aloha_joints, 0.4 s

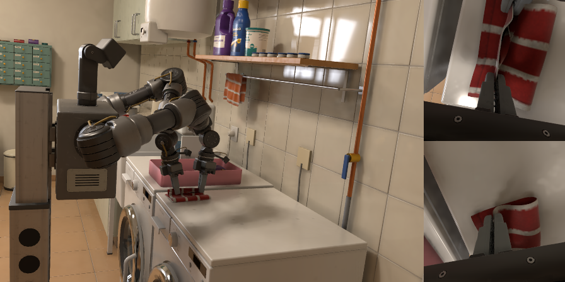R joints 110 -23 -124 62 -66 42 -10, 507 88 877, -11 -8 -99, 10 -99 7, 3. L joints 118 4 -116 134 -60 -8 41, 402 77 877, 25 -4 -97, 10 -99 7, 4. Torso joints 637. Base. Camera -46 -1429 1375, 35 92 -18, 94 -34 8
[2.057, 0.076, -2.029, 2.335, -1.054, -0.142, 0.713, 0.03, 1.925, -0.410, -2.157, 1.081, -1.159, 0.728, -0.176, 0.03, 0.637, 0.000, 0.000, 0.000]

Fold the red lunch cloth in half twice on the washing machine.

[2.062, 0.066, -2.028, 2.329, -1.061, -0.124, 0.715, 0.13, 1.922, -0.382, -2.131, 1.109, -1.146, 0.702, -0.164, 0.14, 0.637, 0.000, 0.000, 0.000]
